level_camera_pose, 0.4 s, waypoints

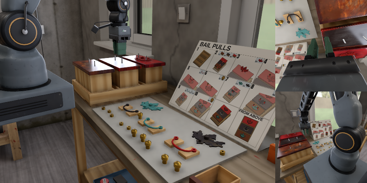R -76 155 996, 1 100 0, -50 0 87, 22. Base. Camera 376, 0 32 95, 100 0 0
R481539499501600500450500587022 B500500500

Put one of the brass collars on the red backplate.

R469543475500600500450500587022
